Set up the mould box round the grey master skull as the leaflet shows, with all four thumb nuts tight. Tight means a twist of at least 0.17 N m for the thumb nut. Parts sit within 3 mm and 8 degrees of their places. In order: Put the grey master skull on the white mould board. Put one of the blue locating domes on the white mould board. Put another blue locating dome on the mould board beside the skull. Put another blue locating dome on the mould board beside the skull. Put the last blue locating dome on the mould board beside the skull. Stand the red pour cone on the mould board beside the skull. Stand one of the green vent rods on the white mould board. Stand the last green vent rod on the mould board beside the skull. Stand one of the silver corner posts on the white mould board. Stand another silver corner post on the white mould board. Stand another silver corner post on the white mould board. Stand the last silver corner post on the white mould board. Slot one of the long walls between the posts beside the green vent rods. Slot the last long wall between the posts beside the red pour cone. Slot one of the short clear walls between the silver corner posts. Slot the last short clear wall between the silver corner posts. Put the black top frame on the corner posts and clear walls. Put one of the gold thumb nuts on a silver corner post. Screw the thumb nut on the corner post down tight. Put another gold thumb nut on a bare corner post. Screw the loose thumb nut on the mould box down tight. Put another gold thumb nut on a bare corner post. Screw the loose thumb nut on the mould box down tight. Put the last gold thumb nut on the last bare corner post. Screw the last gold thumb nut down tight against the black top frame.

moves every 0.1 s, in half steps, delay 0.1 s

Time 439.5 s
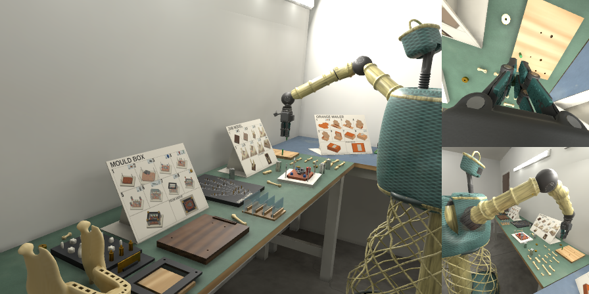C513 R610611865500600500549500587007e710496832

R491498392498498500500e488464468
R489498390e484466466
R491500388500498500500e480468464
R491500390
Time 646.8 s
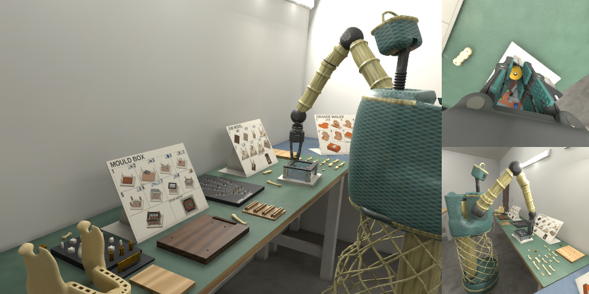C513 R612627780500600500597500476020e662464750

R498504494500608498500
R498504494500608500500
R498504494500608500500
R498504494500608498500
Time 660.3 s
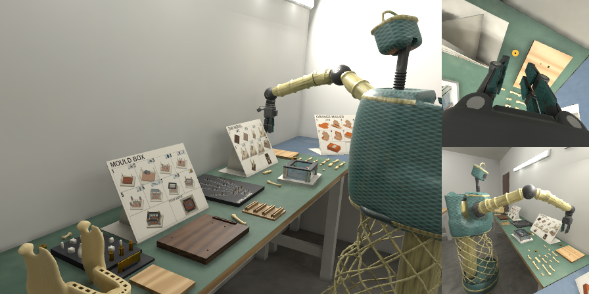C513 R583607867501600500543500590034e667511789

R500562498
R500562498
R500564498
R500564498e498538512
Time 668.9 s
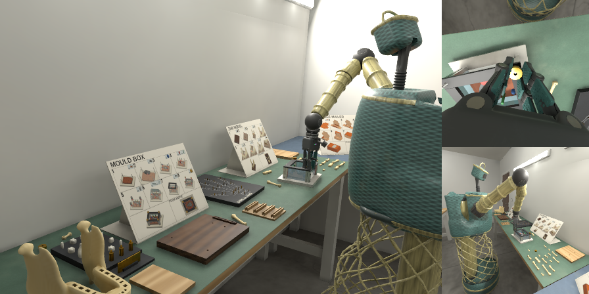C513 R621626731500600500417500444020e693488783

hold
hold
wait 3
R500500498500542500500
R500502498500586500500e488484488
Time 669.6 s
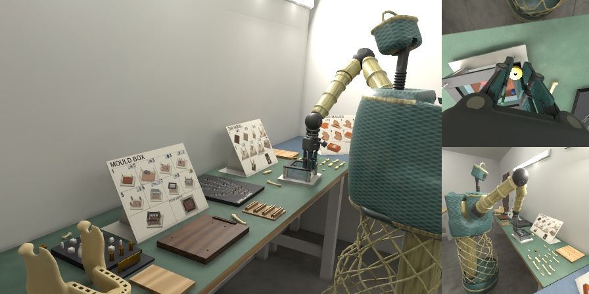C513 R621626731500600500415500447020e692487782

R500502498500600500500
R500502498500600500500e484482484
R500504498500600500500
R500504498500600500500e484482482
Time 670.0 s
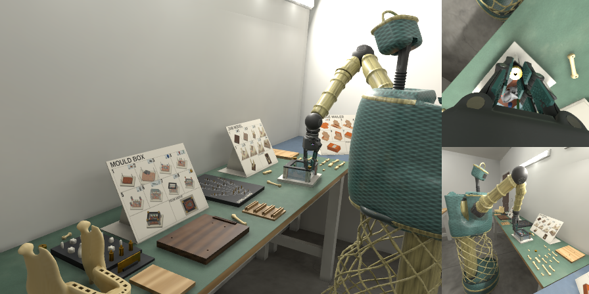C513 R621626731500600500401500510020e690483779

R500504498500602500500
R500504498500604500500e480478478
R500504498500606500500
R500504498500606500500e474474472
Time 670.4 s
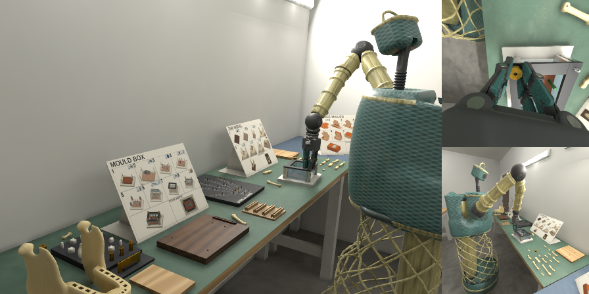C513 R621626731500600500444500583020e685477773

R500504498500606500500
R500504498500606500500e470472466
R500504498500606500500
R500504498500604500500e466470456
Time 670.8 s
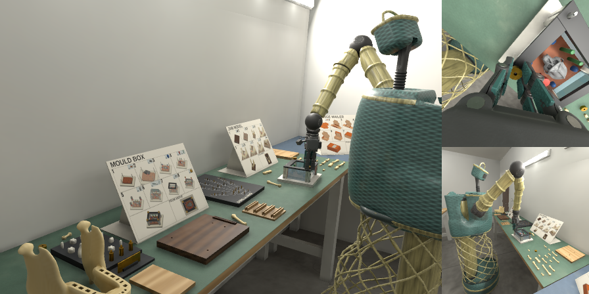C513 R621626731500600500521500598020e680470765

R500504498500606500500
R500504498500606500500
R500504498500606500500e450464436
R500504496500606498500
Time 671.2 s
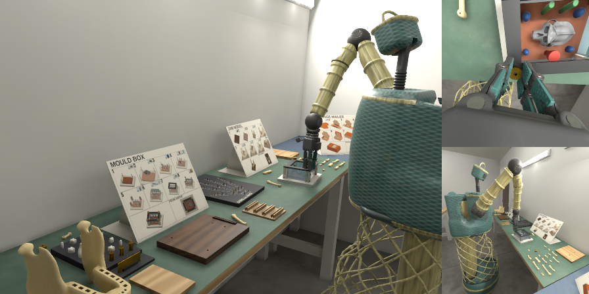C513 R621626731500600500579500561019e674464756

R500504496500606498500e444470426
R500504496500604500500
R500504496500604500500e446478426
R500504496500606498500e448484432
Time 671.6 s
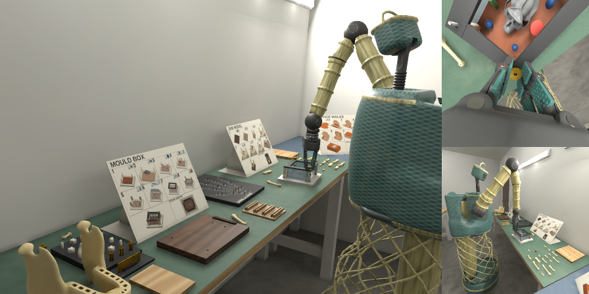C513 R621626731500600500597500476019e661456738

R500504496500606498500e452488436
R500504496502606500500e458492444
R500504496502606500500
R500504496500604500500
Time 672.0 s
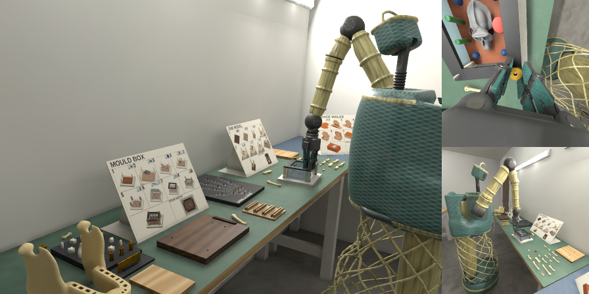C513 R621626731500600500558500419019e655453728

R500504496500574500500
R500504496500530498500
hold
hold
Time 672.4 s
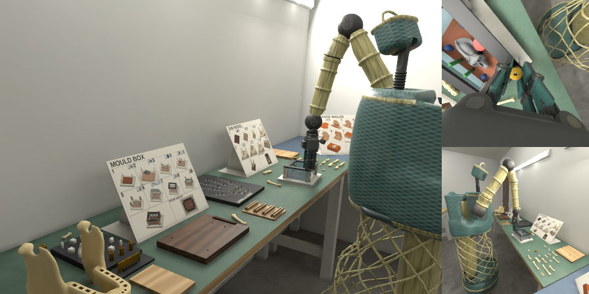C513 R621626731500600500509500400019e650453722

R500500500500500500500
hold
hold
hold
R500502498500498500515
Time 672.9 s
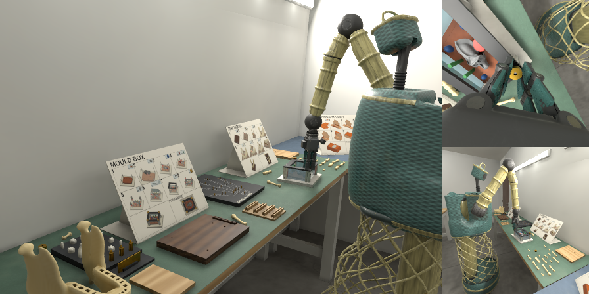C513 R621626731500600500509500400019e650453722

R500504496500490500511
R500504496498456500500e500504506
R500500498498422500500e512502520
R500496500500404500500e524502534
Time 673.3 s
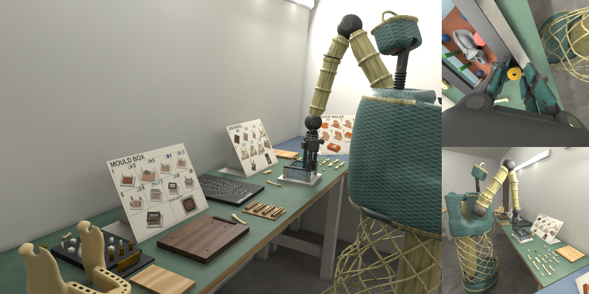C513 R621627730500600500539500408031e651453724

R500496500500398500500
R500498500500398500500e532508548
R500500500500398500500
R500500500500398500500e540516562
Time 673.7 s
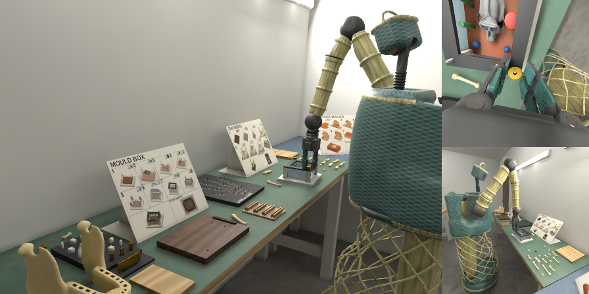C513 R621626730500600500593500463031e658455734

R500500500500398500500
R500500500500398500500e548528576
R500500500500398500500
R500500500500398500500e550536574
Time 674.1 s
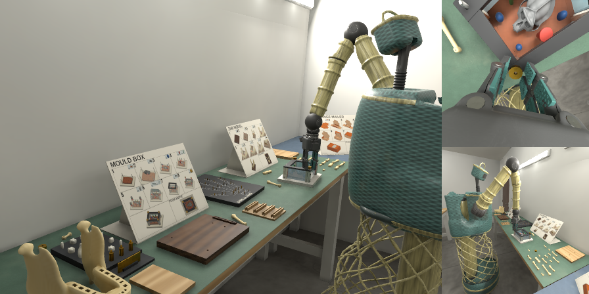C513 R621626730500600500596500530031e666458745

R500500498500398498500
R500500500500400498500e542540564
R498500500500398500500
R498500500498396500500e536538550
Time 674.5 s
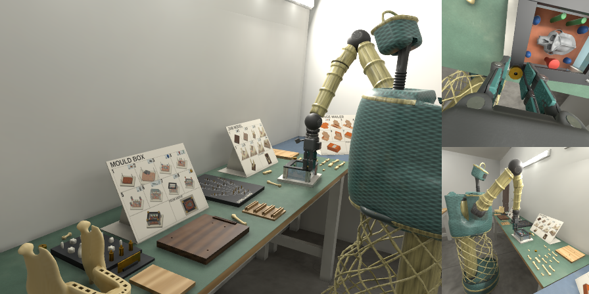C513 R621626730500600500538500592031e678468763

R500498498498396500500e534536546
R500500498500398500500e528534542
R500500500500398500500
R500500500500398500500e522528530
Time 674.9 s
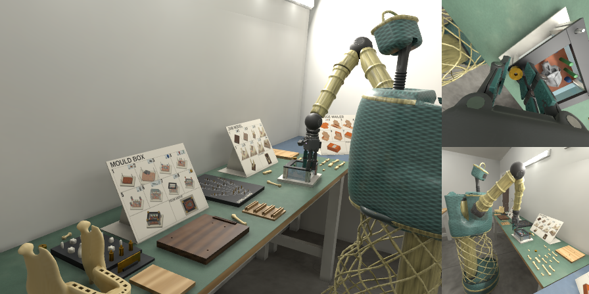C513 R621626730500600500461500592031e684476772

R500500498500396500500e520528528
R500500500500396500500e518528526
R500500500500398500500
R500500498500398500500e514524522
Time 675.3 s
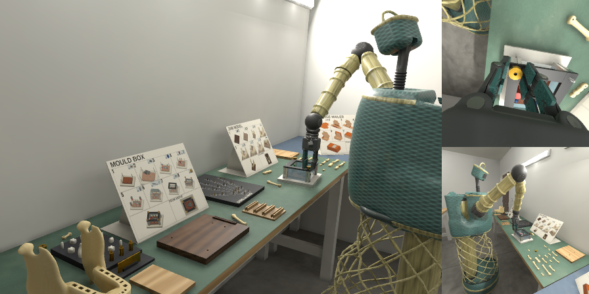C513 R621626730500600500408500538031e688481778

R500500498500396500500
R498498500500398500500e514524518
R500500500500398500500
R500500500500396500500e512522516
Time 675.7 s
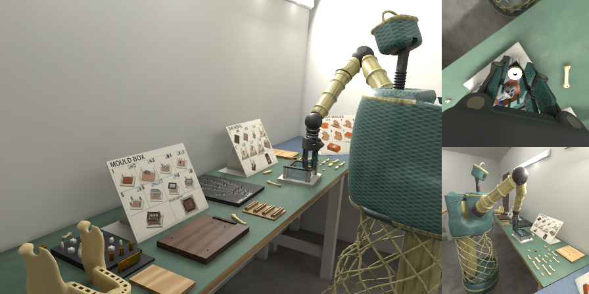C513 R621626730500600500408500462031e691486782

R500500500500396500500e512522516
R500500498500398498500e510520514
R500500498500396498500
R498500500500396500500e510516512
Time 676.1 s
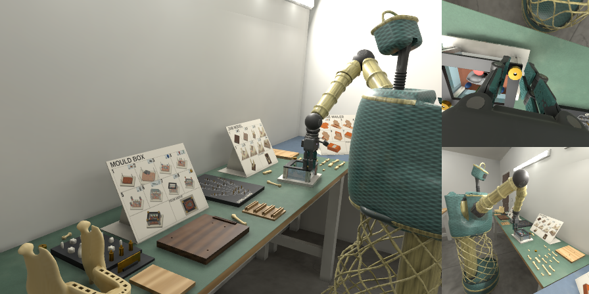C513 R621626730500600500453500412031e693490784

R498500500500402500500
R500500500500436500500
R500498500500476500500
R500498498
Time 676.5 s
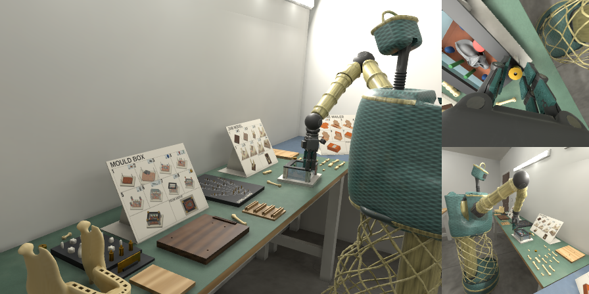C513 R621626731500600500509500400031e695492786

hold
R500500500500500500469
R500500500500502500500
R500500498500508500500e502506504
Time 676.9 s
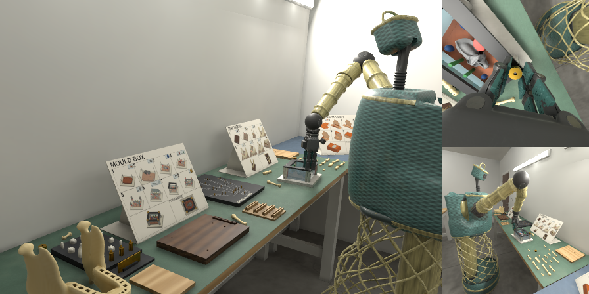C513 R621626730500600500509500400020e695492786

R498500498500540500500
R500500498500580500500e494490494
R500500498500598500500
R500500498500602500500e492484490
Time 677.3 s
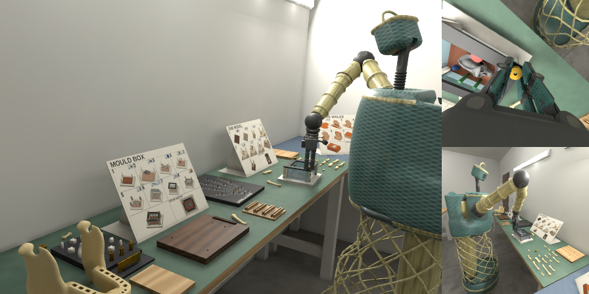C513 R621626730500600500469500405019e694491785

R500500498500600500500
R500500498500600502500e490484486
R500500498502600500500
R500500498500600500500e490484486
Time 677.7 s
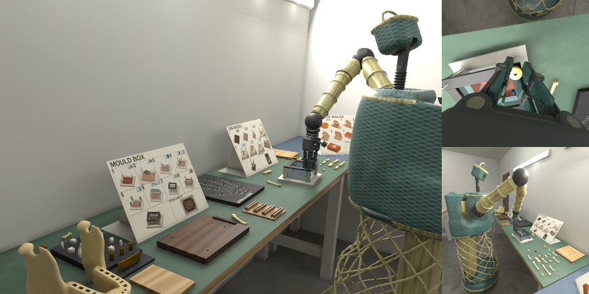C513 R621626730500600500412500453019e692488783

R500500498500600500500
R500500498500600500500e486480484
R500500498500602500500e486480484
R500500498500604500500e486480480
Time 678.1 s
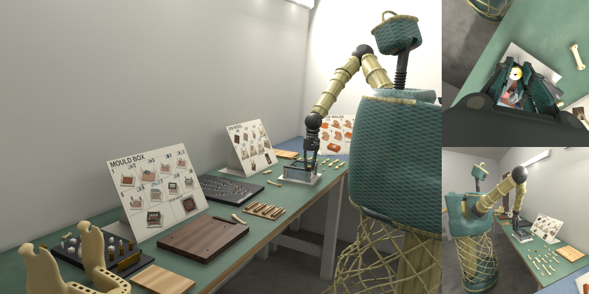C513 R621626731500600500407500536019e689482778

R500500498502606500500e484476476
R500500498502604500500
R500500498500604500500e478472472
R500500498500606500500e476470470
